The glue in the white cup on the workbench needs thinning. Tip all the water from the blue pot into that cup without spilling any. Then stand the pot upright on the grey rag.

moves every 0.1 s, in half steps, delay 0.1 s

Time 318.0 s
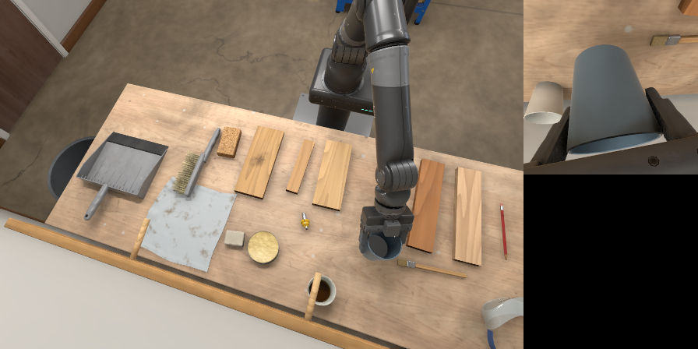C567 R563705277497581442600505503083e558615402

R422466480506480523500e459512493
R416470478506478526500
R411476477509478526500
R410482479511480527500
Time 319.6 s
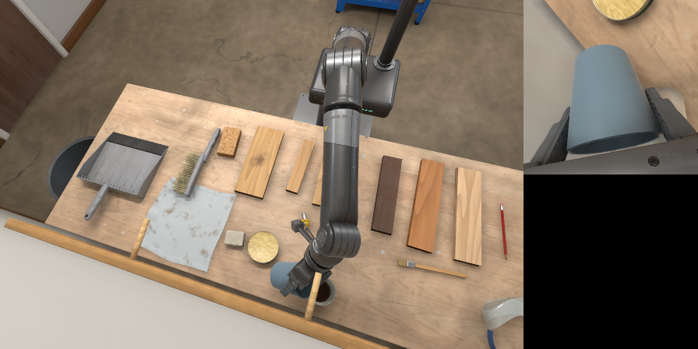C567 R506706258461587471564549560083e542645374

R499506494502500504500
hold
hold
hold
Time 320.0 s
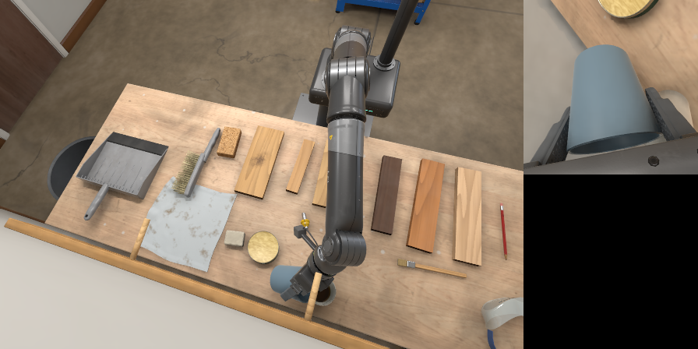C567 R506708256457586473561550561083e544649371

hold
hold
hold
R502498501502500504500
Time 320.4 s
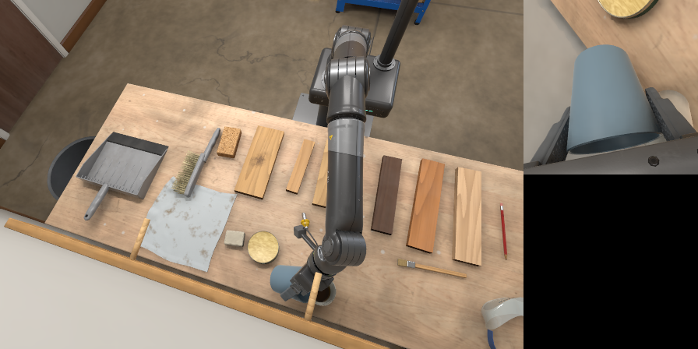C567 R506708256457586473561550561083e544649372

R502498501503500509500
R503498499505500518500
R503498499506500523500
R506498499508500527500
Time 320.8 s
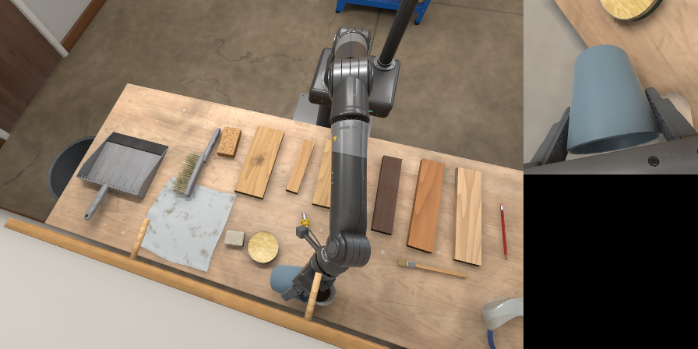C567 R506707256452584474558552562083e546649371

R503496499508500527500
R503496499507500525500
R503494499505500521500
R504494498505500518500
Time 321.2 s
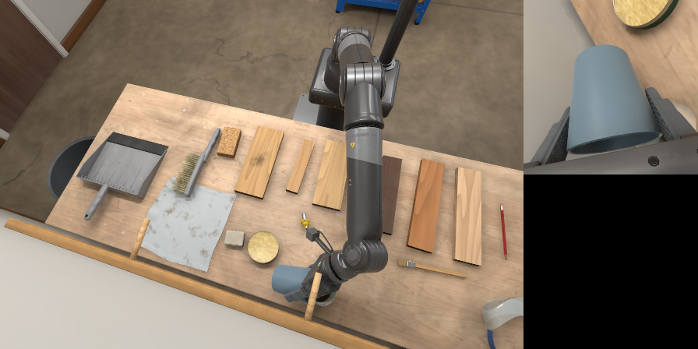C567 R507707256438575478548559565083e553651368

R503494499504500515500
R503496499504500515500
R503496499504500515500
R506496499506500516500
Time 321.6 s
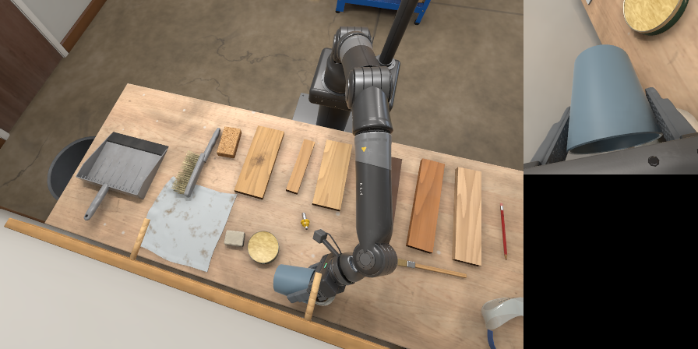C567 R508706256430569481542562567083e557652366

R503494499506500516500
R503494499503500517500
R506494499503500517500
R503494499504500515500
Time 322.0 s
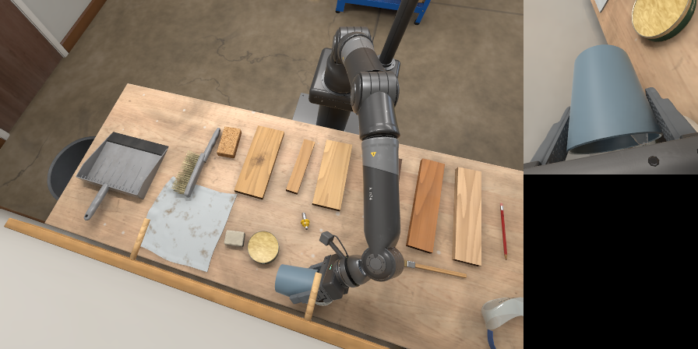C567 R509705256423561483535563569083e561655365

R504494498504500515500
R503492499504500515500
R506494499506500516500
R504492501506500516500
